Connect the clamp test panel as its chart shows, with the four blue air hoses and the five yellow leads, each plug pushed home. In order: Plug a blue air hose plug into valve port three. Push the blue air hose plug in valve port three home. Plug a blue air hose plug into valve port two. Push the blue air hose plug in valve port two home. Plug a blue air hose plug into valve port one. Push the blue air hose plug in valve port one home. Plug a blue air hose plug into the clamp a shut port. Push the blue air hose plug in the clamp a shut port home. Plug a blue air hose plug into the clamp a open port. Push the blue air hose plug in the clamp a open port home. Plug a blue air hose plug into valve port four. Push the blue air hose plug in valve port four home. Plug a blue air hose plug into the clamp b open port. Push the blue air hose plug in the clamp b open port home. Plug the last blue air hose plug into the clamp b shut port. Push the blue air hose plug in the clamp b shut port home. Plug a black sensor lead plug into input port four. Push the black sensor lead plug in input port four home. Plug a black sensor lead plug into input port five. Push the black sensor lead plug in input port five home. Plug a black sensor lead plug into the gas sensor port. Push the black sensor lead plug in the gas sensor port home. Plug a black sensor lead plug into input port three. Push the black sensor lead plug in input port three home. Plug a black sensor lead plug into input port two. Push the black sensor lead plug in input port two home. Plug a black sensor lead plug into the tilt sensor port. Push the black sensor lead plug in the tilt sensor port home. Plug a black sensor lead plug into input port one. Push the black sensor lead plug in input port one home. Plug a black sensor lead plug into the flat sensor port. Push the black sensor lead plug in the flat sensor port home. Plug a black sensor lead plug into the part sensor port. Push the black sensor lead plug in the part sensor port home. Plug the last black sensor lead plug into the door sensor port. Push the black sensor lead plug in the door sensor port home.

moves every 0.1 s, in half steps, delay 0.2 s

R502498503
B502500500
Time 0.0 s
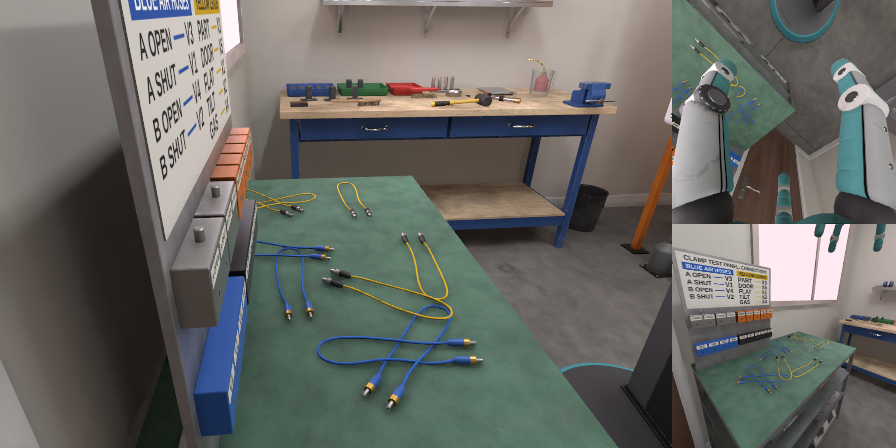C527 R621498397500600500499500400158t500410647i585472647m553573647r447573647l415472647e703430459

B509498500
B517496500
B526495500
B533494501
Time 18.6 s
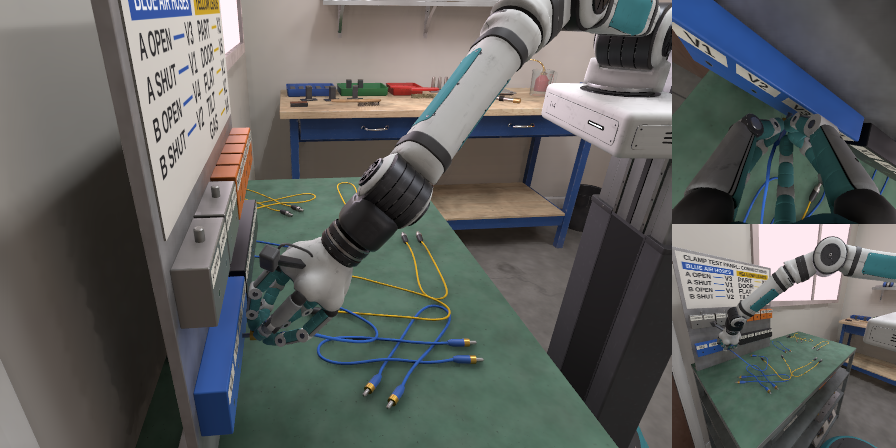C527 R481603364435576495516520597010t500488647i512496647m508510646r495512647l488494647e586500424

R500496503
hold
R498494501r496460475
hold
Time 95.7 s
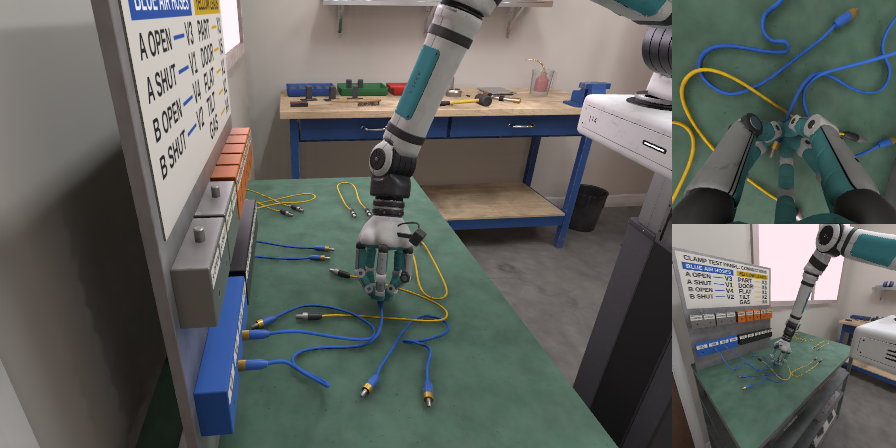C527 R525628417493590458410513542003t500492642i508497642m503506642r496512644l490492645e575479444

R504508518501496502500t500508493i484505487m491487487r509483485l519511483
R502500506t500490500i506498499m505505499r496500497l498503496
R501498502t500483503i521493504m515519504r487513502l481497501
Rt500478504i523493504m516520505r486514503l478497502
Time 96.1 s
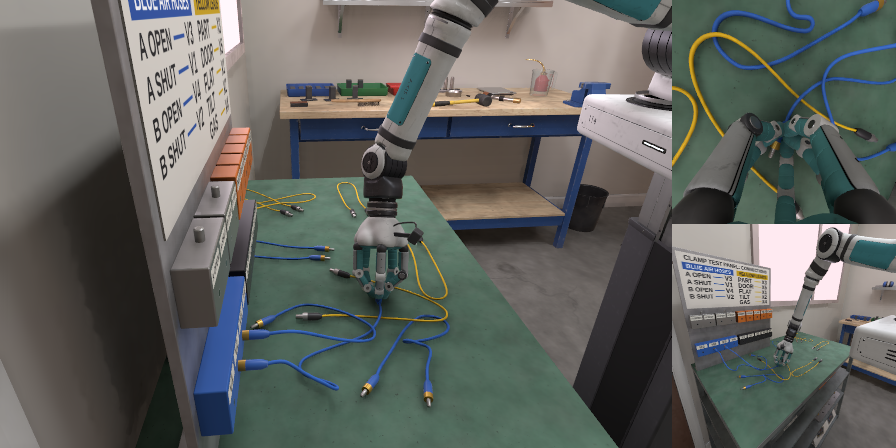C527 R525631423497590457407513534003t500492642i508497642m503506642r496512644l490492645e573483448

Rt500483504i518495504r487513504l478497503
Rt500490502r493507502l490499502
Ri503499501l494500502
R502500503l495500502
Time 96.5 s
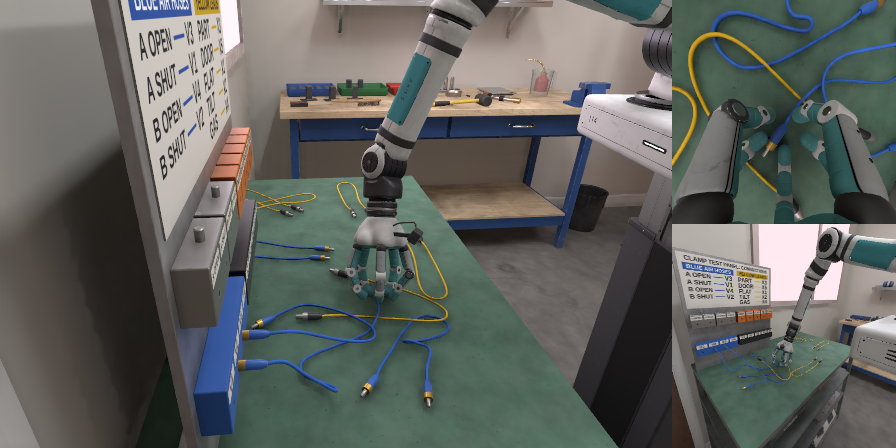C527 R525631423497590458407513534045t500469646i529490646m518525646r483524645l471490645e573483448

R502496503m500501500r496504502l494500502
R502490503l494500503
R501482502r496504502
R502474503r499501500l498500501
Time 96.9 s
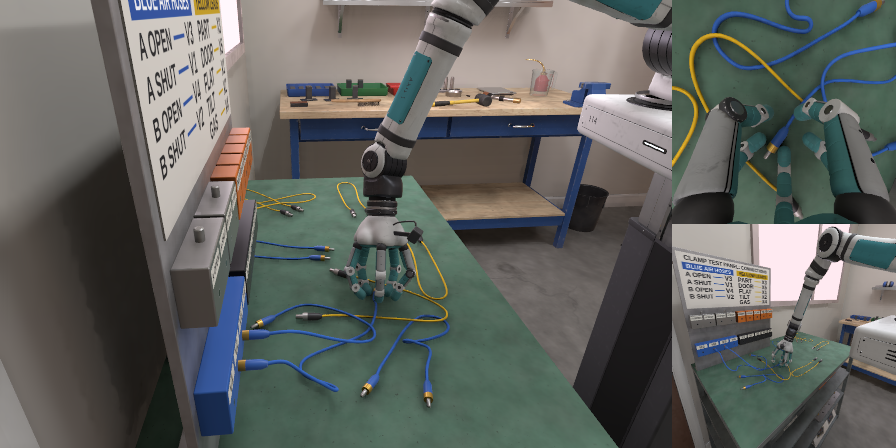C527 R525630423497591458407513534050t500467647i531490647m520526646r481526646l469490646e574483448

R501462512r501499499l502500499
R501452514r502498499l503500499
R504464479494510502500l503500499
R506482437488520504500
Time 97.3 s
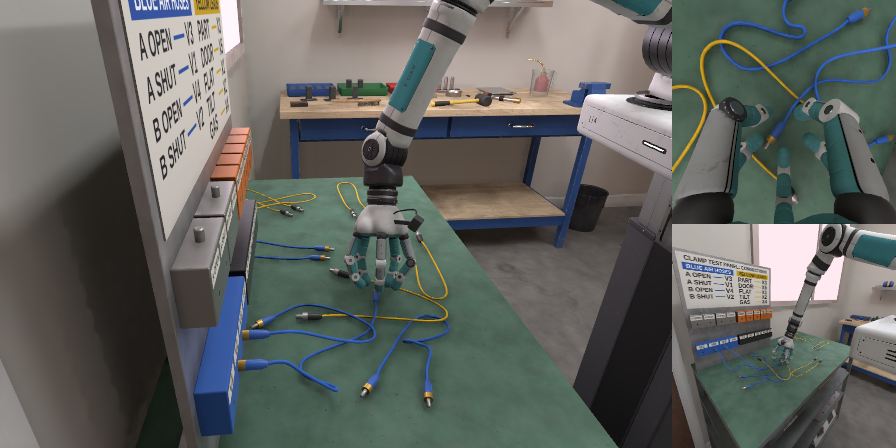C527 R525624424497591458407512534051t500467647i531490647m519527646r479528647l466490647e576478449

R509490417485526504500
R507490418484530505500
R509488427482532506500
R510488431482530506500
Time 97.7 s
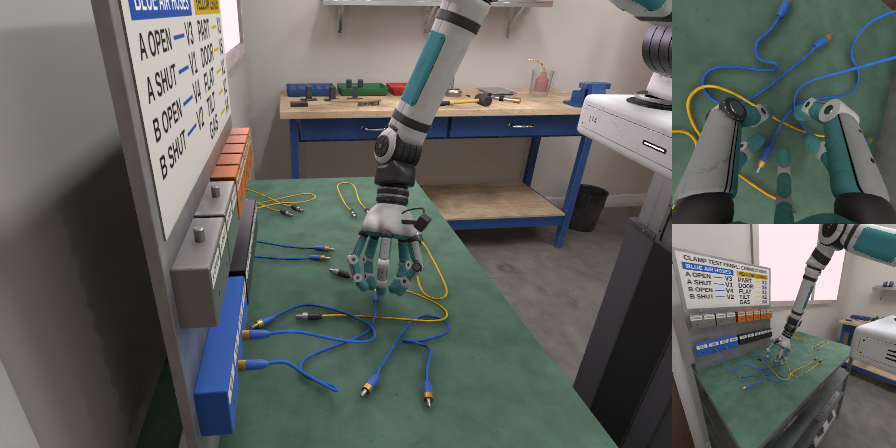C527 R526619411487586451413514547050t500467647i531490647m519527646r480527646l468490647e578474444

R511488430482530506500
R513488426482530506500
R512490427484526505500
R511492436487520505500
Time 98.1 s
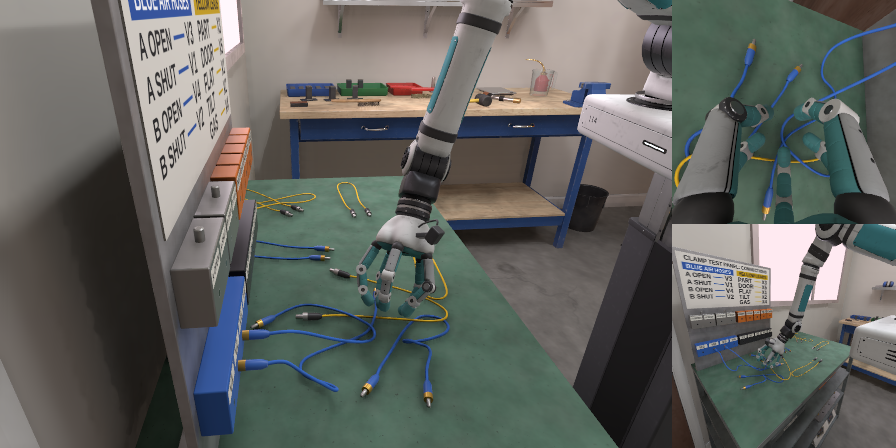C527 R527617394472579446425518564050t500467647i531490647m519527646r481527646l468490647e580472436

R506494462492512503500
hold
hold
R502498503
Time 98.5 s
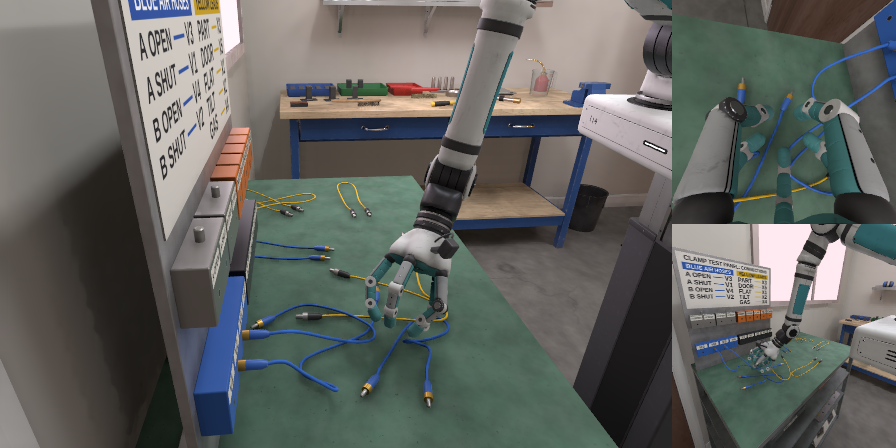C527 R528616383463574444433520572050t500467647i531490647m519527646r481527646l468490647e581472426

R500500497
R486514478
R468528459
R466532453
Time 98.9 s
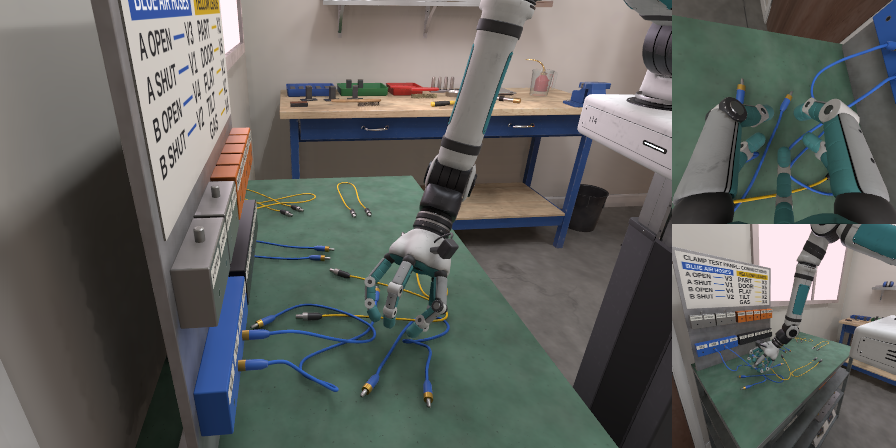C527 R528616382463574444433521571050t500467647i531490647m519527646r481527646l468490647e581472426

R470528458500502500500
R477524467
R480522478
R486522485
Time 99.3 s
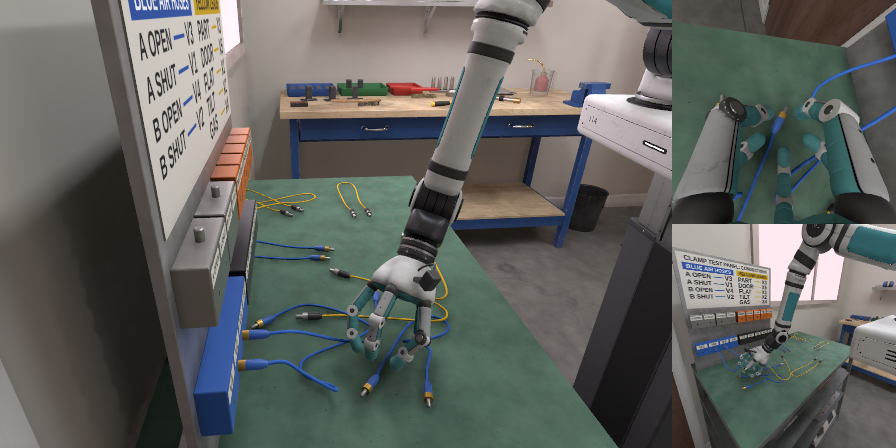C527 R520623372463574444434521572050t500467647i531490647m519527646r481527646l468490647e579481420

R491522489t500502500i499501500m499499500r501499500l502500500
R498516494t500505500i495502500m497496500r503496500l505502500
R499508498t500509500i492503500m495493500r505493500l508503500
R500508500t500510500i490503500m494491500r505492500l510504500
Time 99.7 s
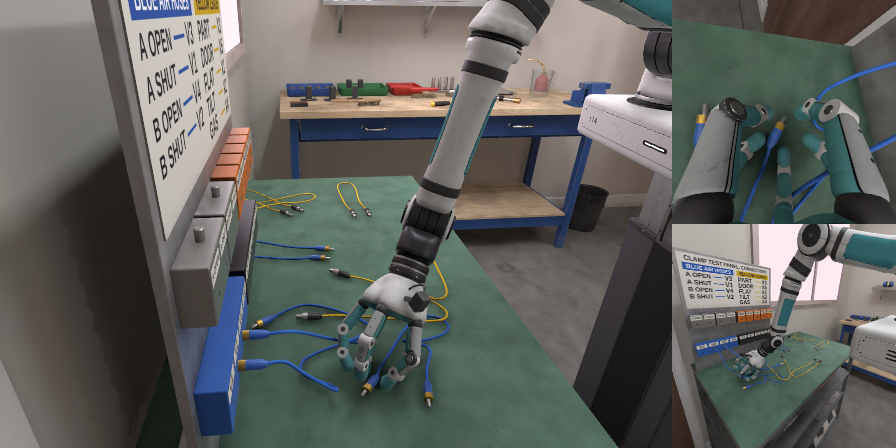C527 R517629369463574444434521572049t500468647i531490647m519526646r481526646l470490646e577487417

R500508500t500511500i489504500m493490500r506491500l510504500
R501506502t500511500i488504500m493490500r505491501l510504501
R503504500i489503500m493491500r505491501l509504500
Rt500505500i494502500m497495500r496502501l497501500
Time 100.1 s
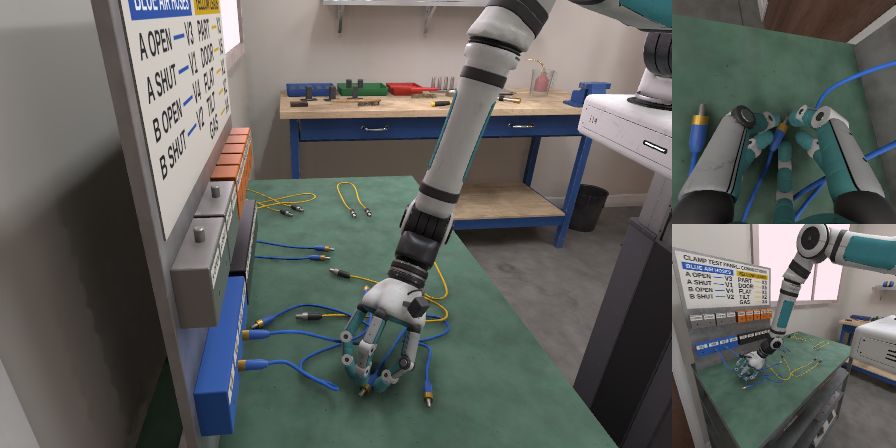C527 R517630368463574444434521572026t500480647i520493647m513517647r489518646l481493646e576489417

Rt500503499i495501498m497496498r501495498l505504498
Rt500510495i487504492m492489492r507486492l515508492
R502496503t500516490i479507485m487482485r513478486l524511485
R501480502t500518489i476508482m486480483r514475482l527512481
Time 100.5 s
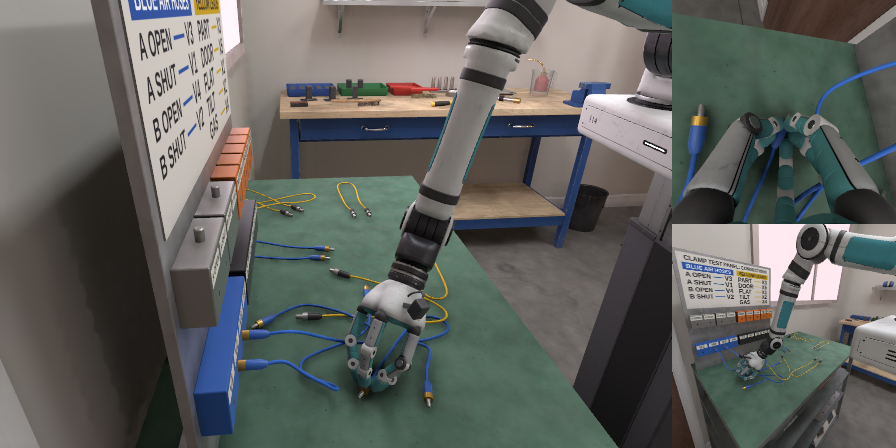C527 R517631368463574444434521572013t500487646i512496646m508510646r492516647l485492647e576489417

R501458502t500514491i480507485m489484486r510477484l522512483
R504432502t500510494i485505489m492488490r507481488l518510487
R507420502t500510493i484505488m491487489r508480487
R504444502t500511492i483506487m491486488r509480486l520511485
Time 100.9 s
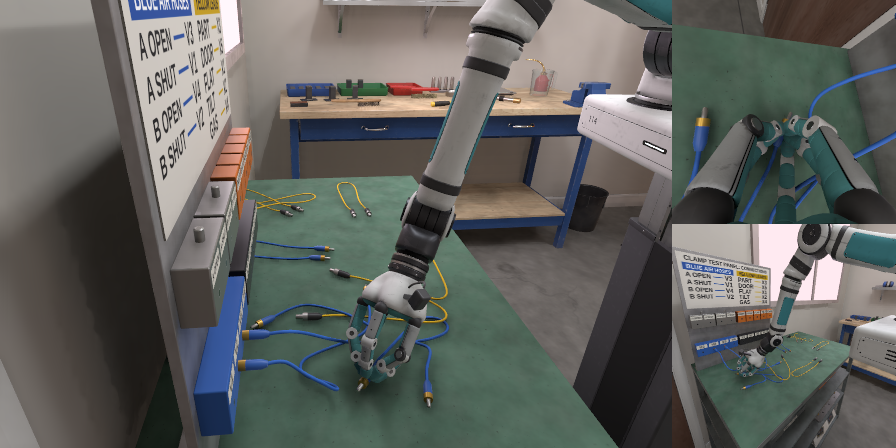C527 R517625368463574444434521572005t500491644i508497644m504507643r496514645l489493646e577486417

Rt500510494i484505489m492488490r508481488l518510487
R501498502t500511493m491487489r508480487l519511486
Rt500512493i482506488m491486489r509479486l520511486
Ri482506487m490486488l520511485
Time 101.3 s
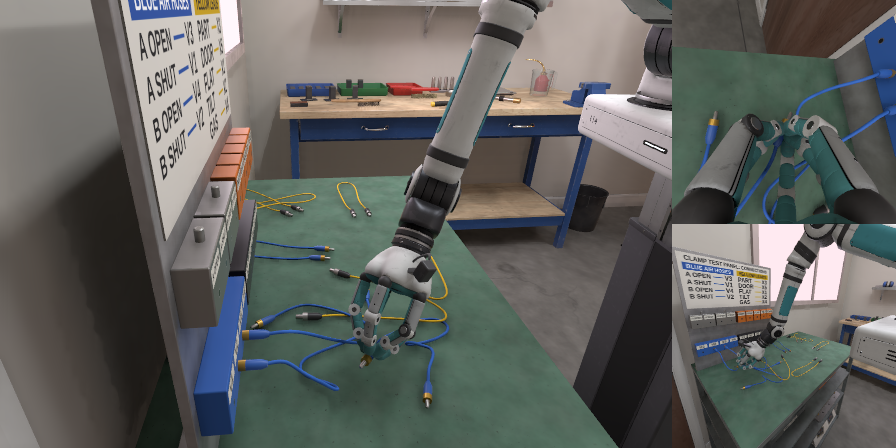C527 R518616368463574444434521572005t500491644i508497644m504507643r496514646l489493646e581477418

hold
Rt500511493i483506488m491487489r509480487l519511486
Rt500510493i484505489m492487490r508481487l518510487
R499494496500502503500t500510494i485505490m492488491r507481488l517510488
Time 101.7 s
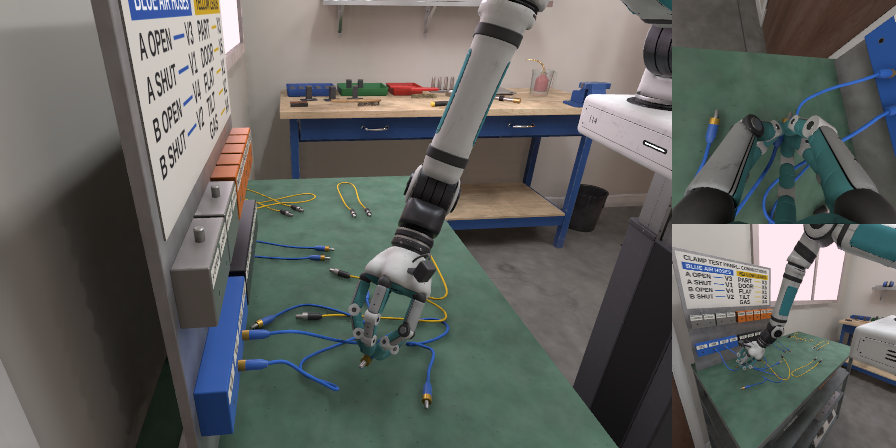C527 R518616368463574444434521572005t500491644i508497644m504507643r496514646l489493646e581477419

R492486476499512508500t500509494m492489491r507482488
R486478460498520514500t500507496i488504493m494491494r505485491l514509491
R487476457501524517500t500503498i494502496m498496497r502489495l508507495
R489476463504526515500t500501499i497501498m499498499r500492497l505506496
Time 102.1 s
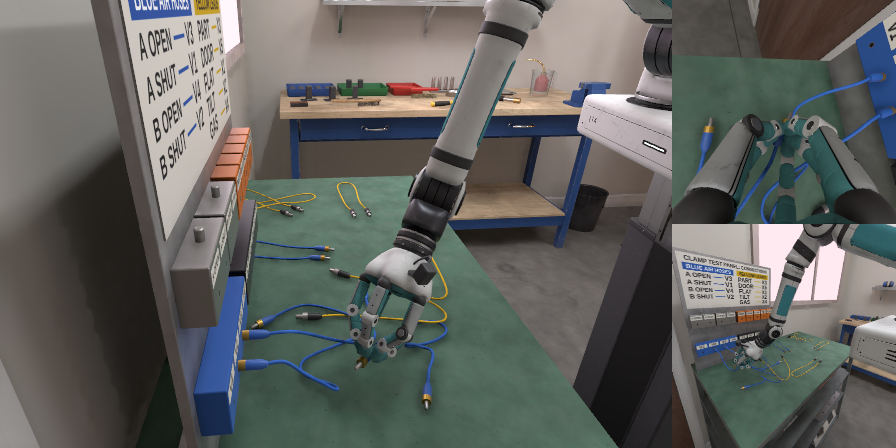C527 R516614365457572446437519576005t500491644i509497644m504507643r496514646l489493646e582476417

R490478467505526513500t500502499i496502498r501491497l506506496
R490480467505526513500t500504498i494502497m498496498r502489495l508506495
R490482467506526511500t500505498i492503496m497495497l509507495
R489482470506526508500t500506497i491503495m496494496r503487493l511507493
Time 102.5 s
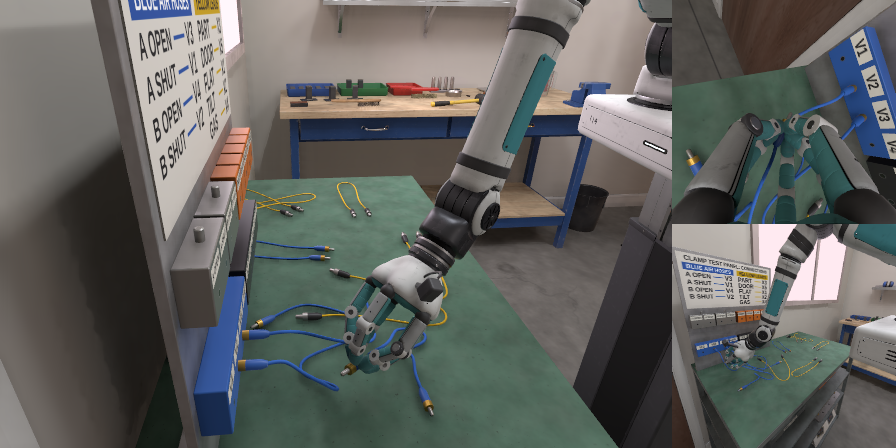C527 R512610357440568458451510586008t500489645i510496645m505507644r495515647l488493646e587475407

R489480470507528505500i490504494m495493495r504486493l512508493
R491482472504528502500t500507496i489504493m495492494r505485492l513508492
R489482470500530500500t500508495i488504492m494491493r506484491l514508491
R485482471499530498500t500509495i487505491m494490493r506483490l515509490
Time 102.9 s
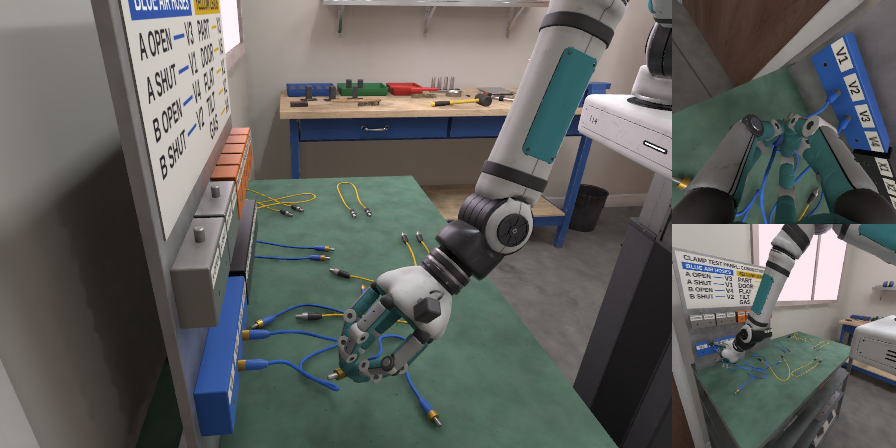C527 R509606350430566474468504595007t500490645i509497645m504507644r495515646l488493646e593476399

R483482472498530494500t500508495i487504492m494491493
R480484475493530491500t500506497i491503495m496493496r504486493l512508493
R473486475489530489500i490503494m496493495l512508492
R469490476486530485500
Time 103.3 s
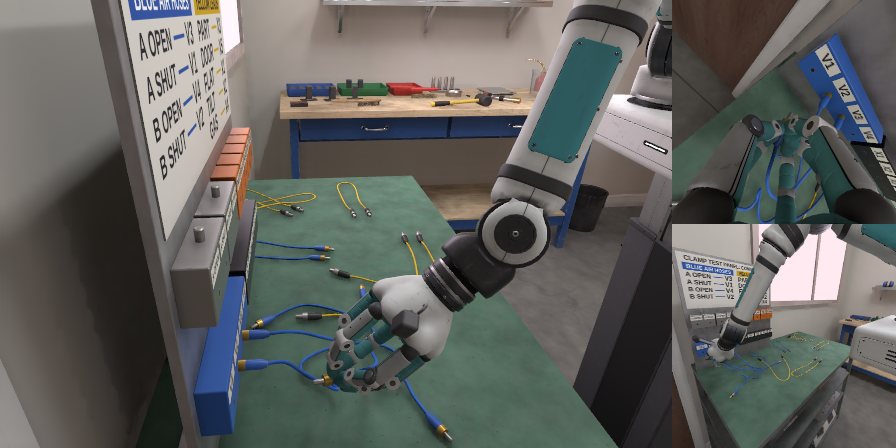C527 R506603344428568487487505599005t500491645i509497645m504507644r495514646l489493646e596478393

R463494476482528484500t500497501i503499501m503504502r498496500l499503500
R454498480482524486500t500498501i502500501m503503503r499495500l500504500
R446504489488514491500i502500501r499494500l500505500
R448506495r499492499l502506499
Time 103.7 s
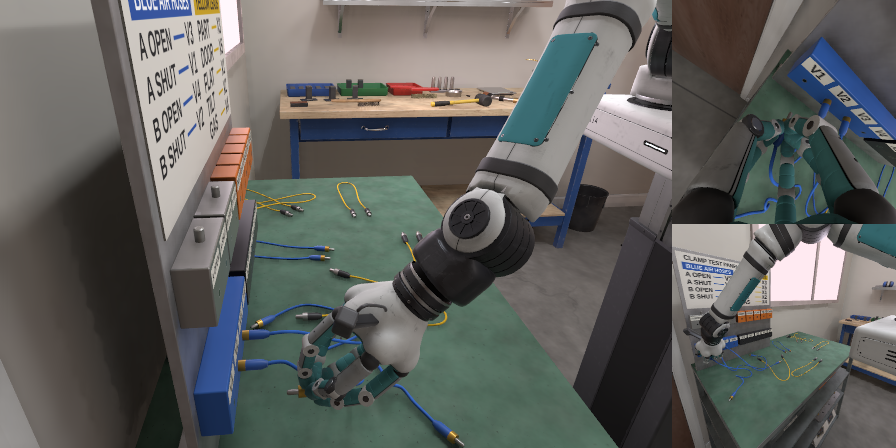C527 R498602338434575495512517598009t500489646i511496646m505508644r494515647l487493647e595483391

R469502499r499491497l503507498
R490498500r499490497l504507498
Rr499489496l505508497
Rr499489496
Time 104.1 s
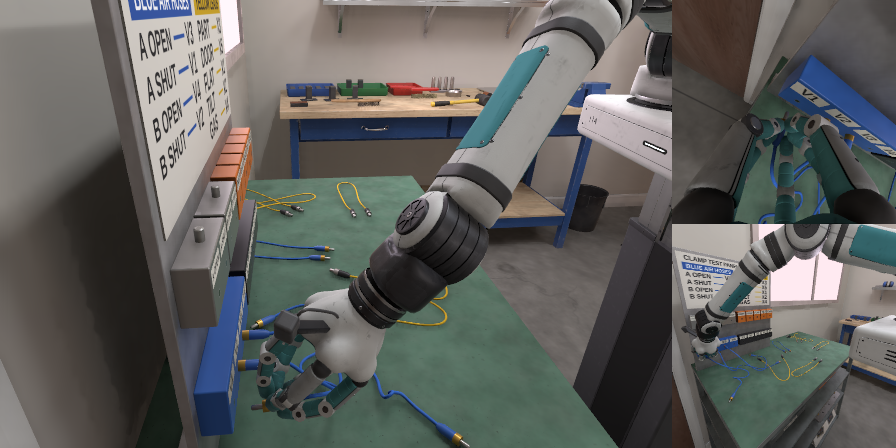C527 R488603336436577495517520597011t500488646i512496647m507510647r493515649l485493648e590492391

Rr499488495l506509496
Rr499487495l507510495
Rr499487494
Rr498486494l508511495
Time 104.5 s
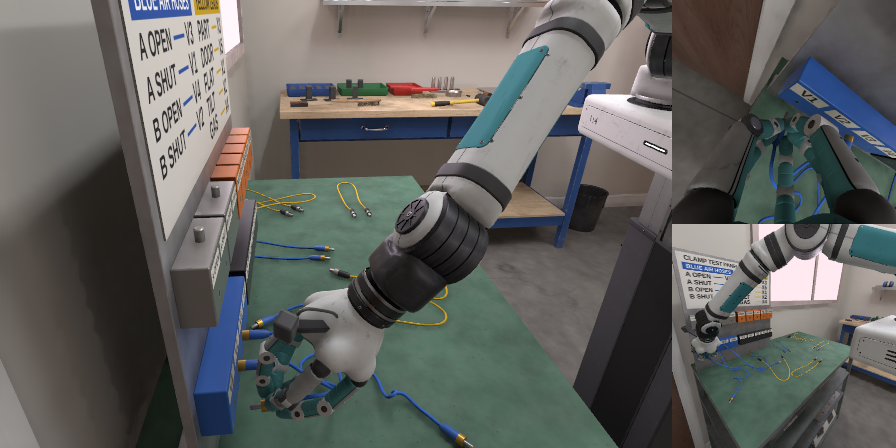C527 R488603336436577495517520597011t500488646i512496647m507510647r493514648l486493649e590492391

Rl508511494
Rr498485494l508512494
Rr498485493l509513493
Rr498484493
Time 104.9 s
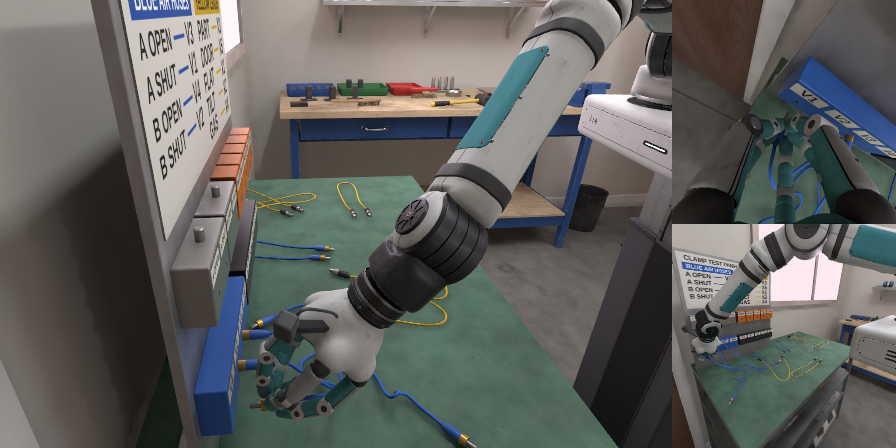C527 R488603336436577495517520597010t500488646i512496647m507510647r493513648l486493648e590492391

Rr498483493l509514493
Rr498483493l509514492
Rr498482493l510515492
Rr498481492
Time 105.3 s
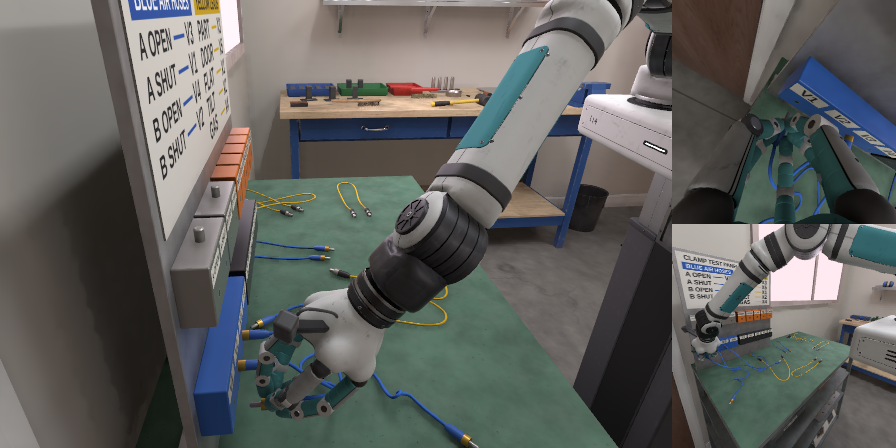C527 R488603336436577495517520597010t500488646i512496647m507510647r494513647l487493648e590492391

R495494504499500506500r497481492l510516491
R488490504499500508500r497480491
R485490504499500508500l511517491
R487492503499500506500r497479491l511517490
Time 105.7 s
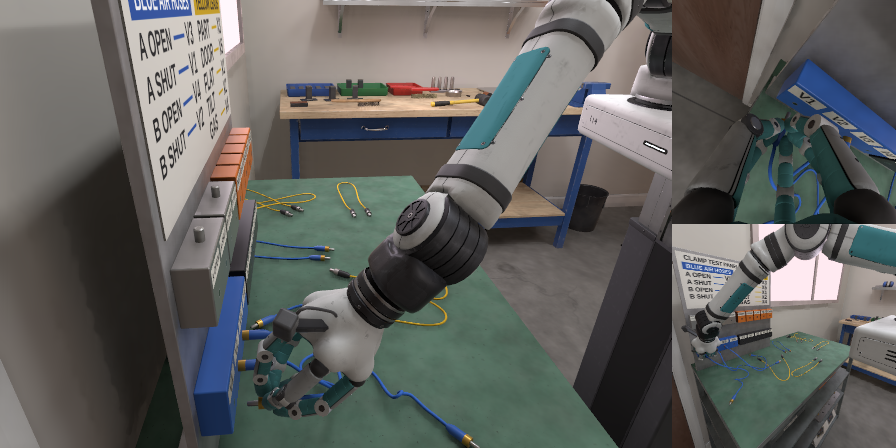C527 R487603336434575495516521597010t500488646i512496647m507510647r494513648l487493648e590492391

R491496502
R496496501r497478490l512518490
R500496503
R500496503r497477490l512519489
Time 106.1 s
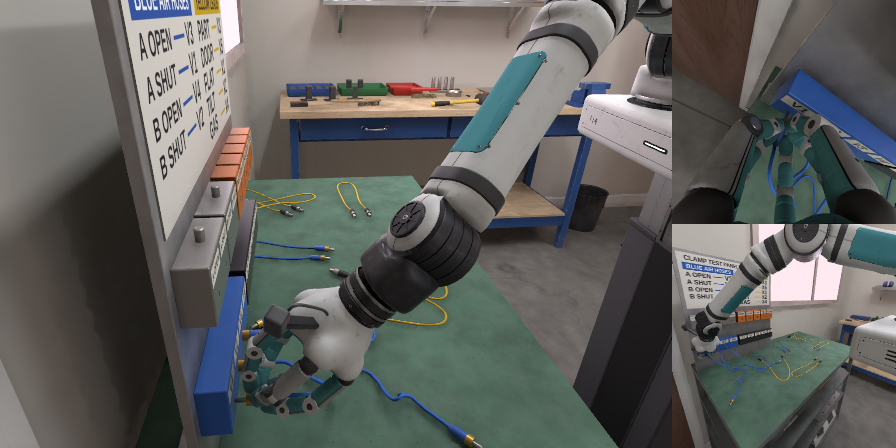C527 R484602336432573495516521596010t500488646i512496647m507510647r494513647l487493647e590493391

hold
R497498502r497476489l513520488
hold
Rr497475488l514521488
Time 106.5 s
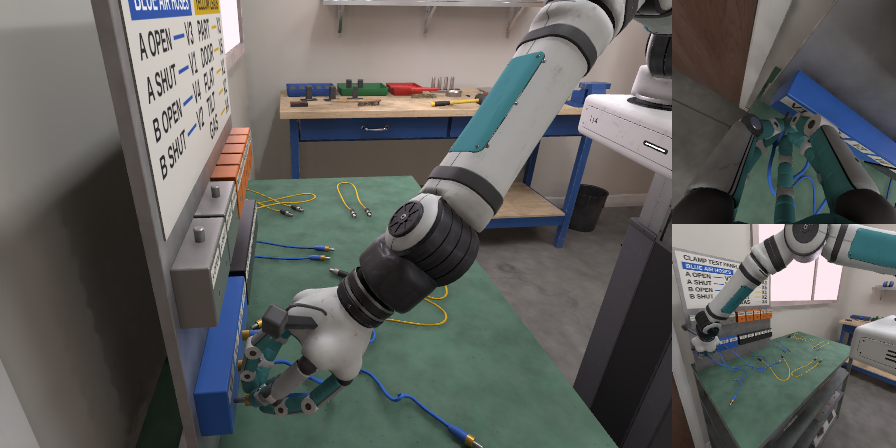C527 R484602336432573495515521596010t500488646i512496647m507510647r493513648l487493648e589494392

Rl515521487
Rr497474488l515522487
Rr497474487l515522486
R502496503l516523486
R508496504r498473486
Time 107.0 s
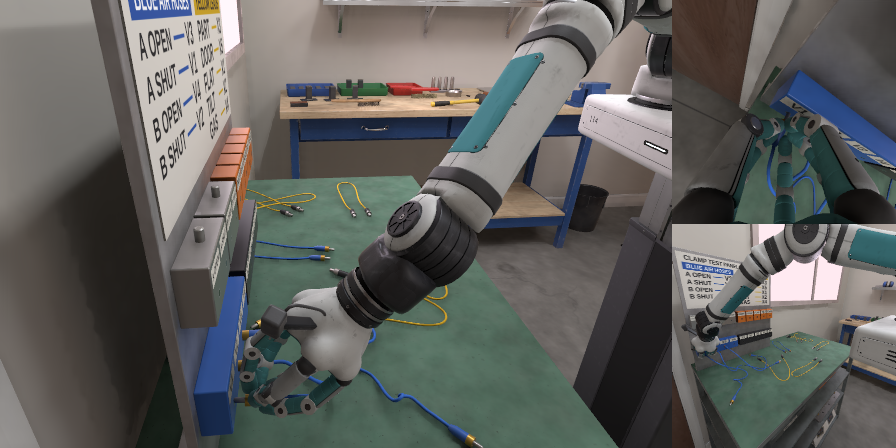C527 R484602336432573495516521597010t500488646i512496647m507510647r493513648l486493648e589494392

R512496503l517523485
R517496502r497472486l517524485
Rl517524484
R507498502r497472485l517525484
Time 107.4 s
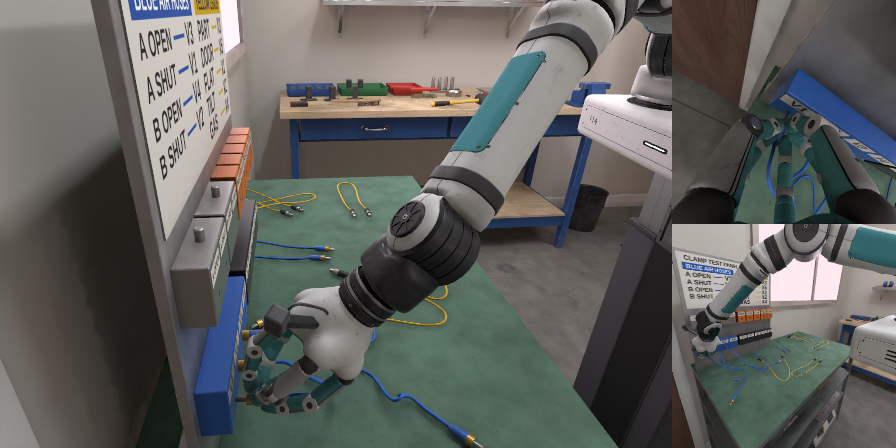C527 R485602336432573495516521596010t500488646i512496647m507510647r493513648l487493648e590493392

Rr497471485l517525483
hold
Rr497470484l517526482
R498496501500498503500l518526482
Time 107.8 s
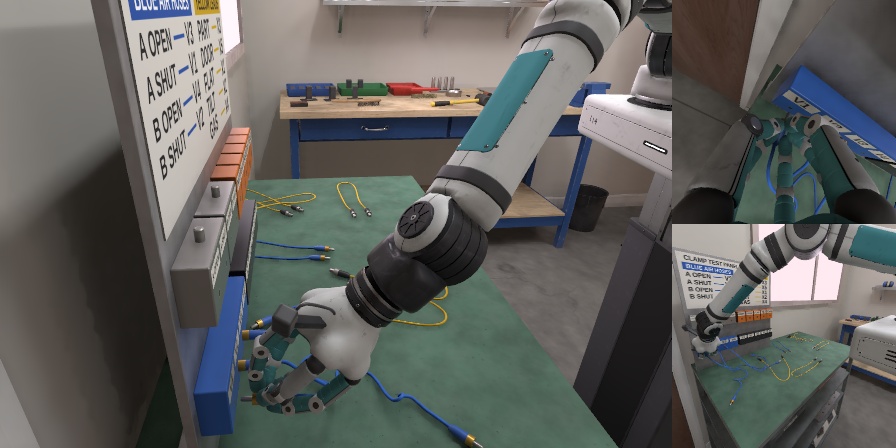C527 R486602336432573495516521596010t500488646i512496647m507510647r493513648l487493648e590492391

R494498499500496503500
R493498501r497469483l518527481
R496498501500498500500
R498496501r497468482l518528480
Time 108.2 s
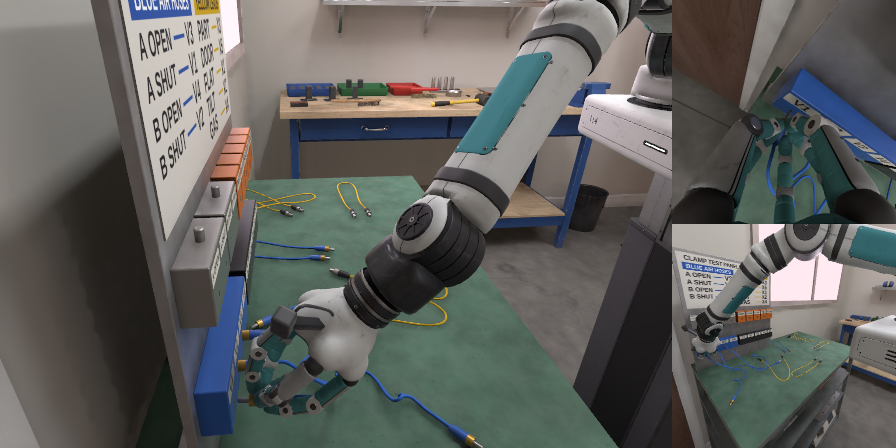C527 R485602336431572494514521597010t500488646i512496647m507510647r493513648l487493648e590493391

Rl519528480
R500498503r497467482l519528479
Rr497467481l519529479
R500498503
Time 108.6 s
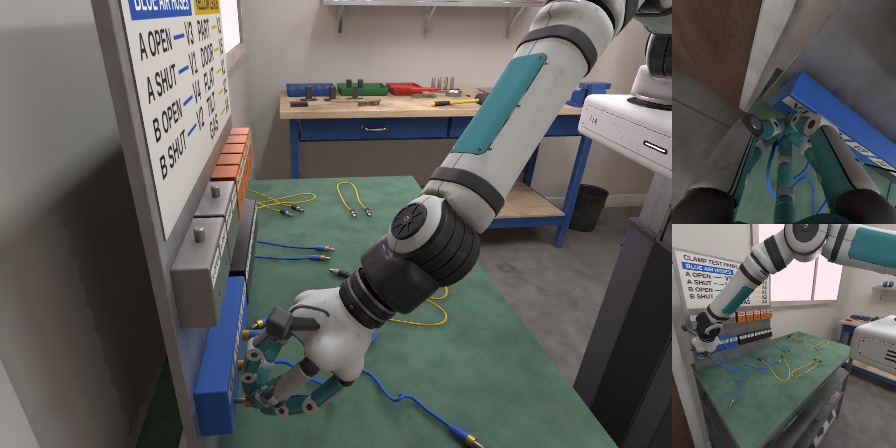C527 R484602336431572493513521597010t500488646i512496647m507510647r493513647l487494648e589493392

Rr497466481l520529478
Rr498466480
Rl520530477
Rr498465480
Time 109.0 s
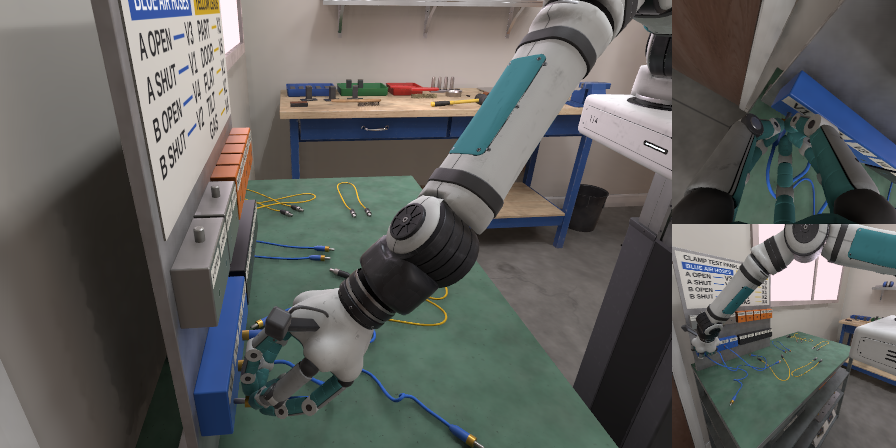C527 R484602336431572493513521597010t500488646i512496647m507510647r493513647l487494648e589494392

R504496502r498465479
R510496503r498464479l521531476
R514496502
R515496503r497464478l521532475
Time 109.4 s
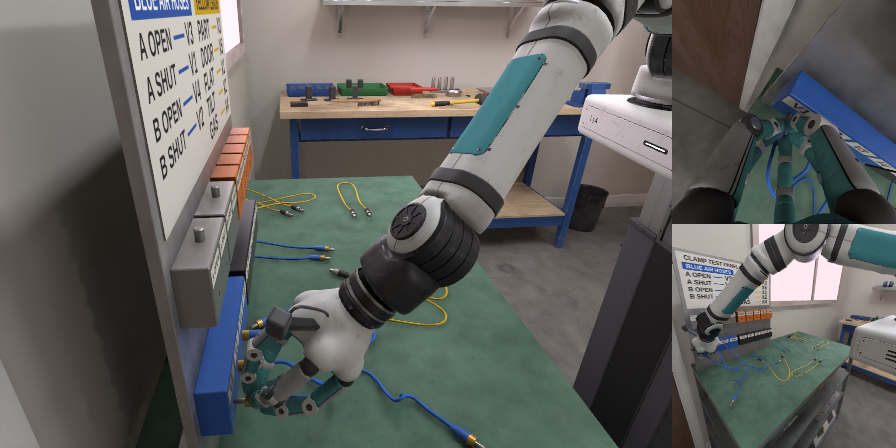C527 R484602336431572493513521597010t500488646i512496647m507510647r493512647l487493648e589494392

hold
R505500503r497463477
Rl521533474
hold
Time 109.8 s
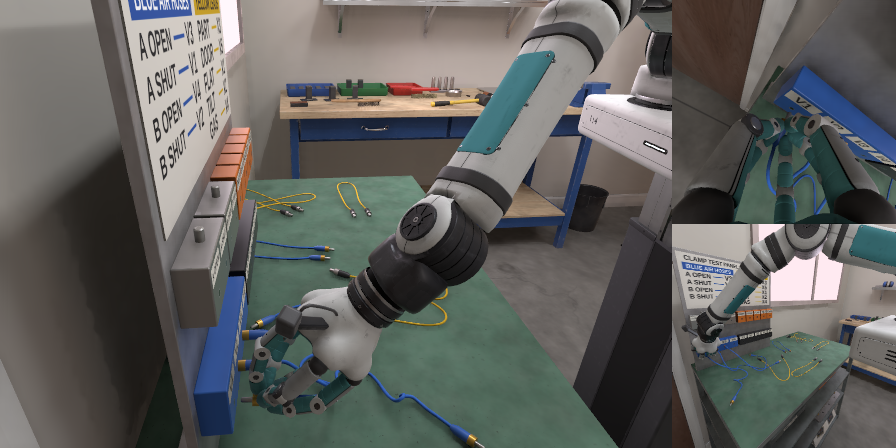C527 R486602336431572493513521597010t500488646i512496647m507510647r494512647l487493647e590492391

Rr497462476l521533473
R498496504500502497500
R494498502501504489500l522533473
R493500501501502489500r496461476
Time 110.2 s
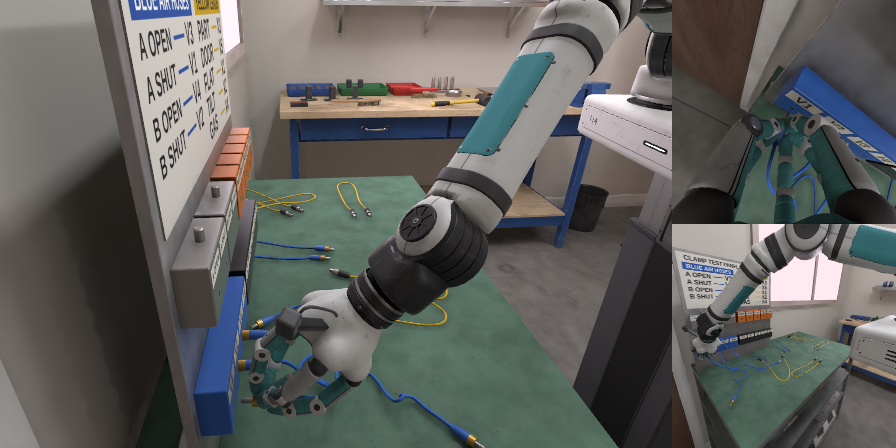C527 R486602336431573493513521597009t500488646i512496647m508510647r494512647l488493647e590492391

R493498501499500493500
R496496501l522533473
R498496501r496461475
R500498503l522534472
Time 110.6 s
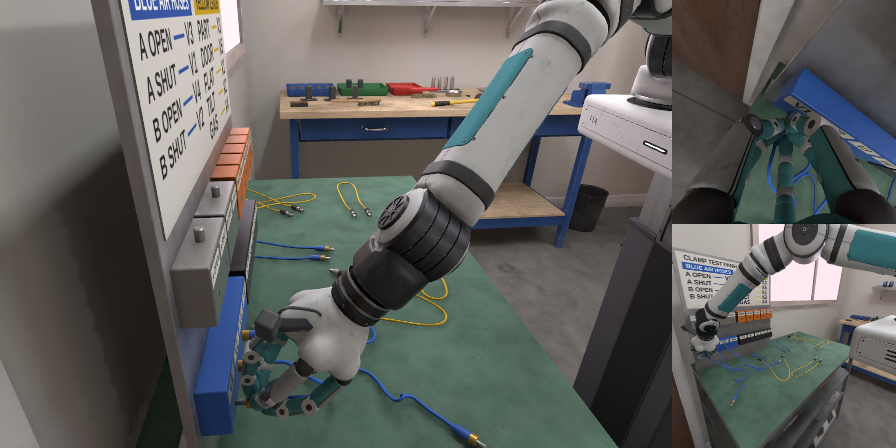C527 R484603336436577495516520597009t500488646i512496647m508510647r494512647l488493647e589495392

R500500503
R500500503r497461475l523534472
R500498503
hold
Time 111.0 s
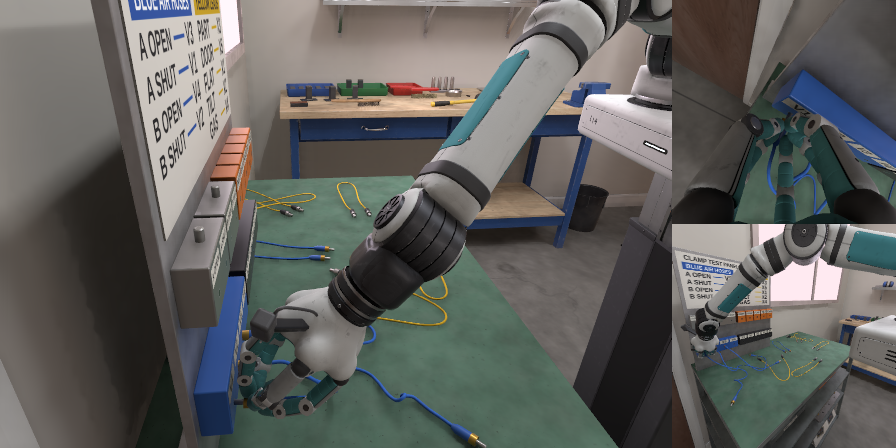C527 R484603336436577495516520597009t500488646i512496647m508510647r495512647l488493647e588495392

R500496503
Rl523533471
Rr497461474
Rl524533471
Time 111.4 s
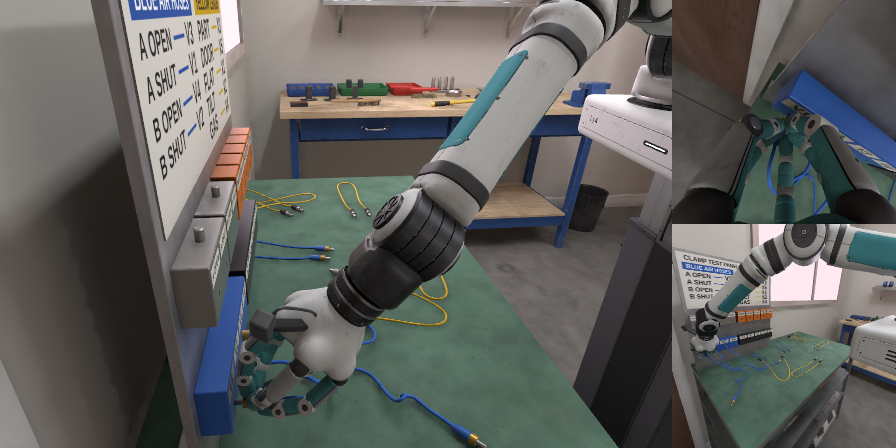C527 R483603336436577495516520597009t500488646i512496647m508510647r495512647l488493647e588496392

R500496503
Rr497460474
R498494501
R498492501
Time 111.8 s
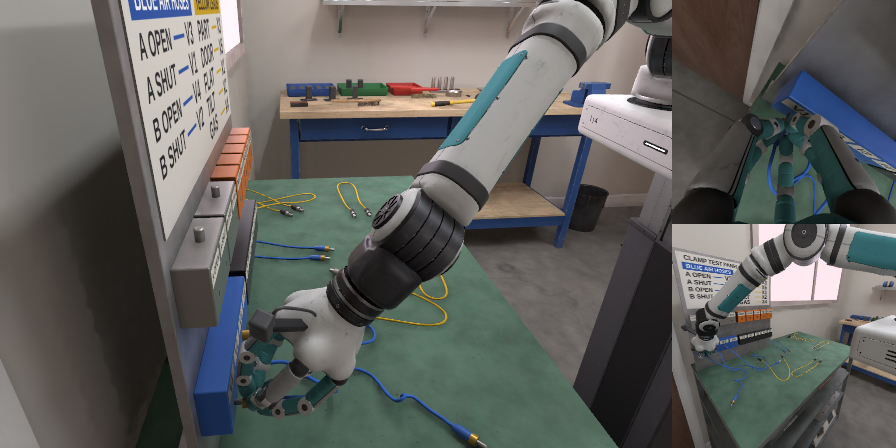C527 R483603336437577495516520597009t500488646i512496647m508510647r495512647l488493647e588496392

R497492500500500503500
R496492501499500506500l525533470
R497492502498500514500
R498492501498500520500
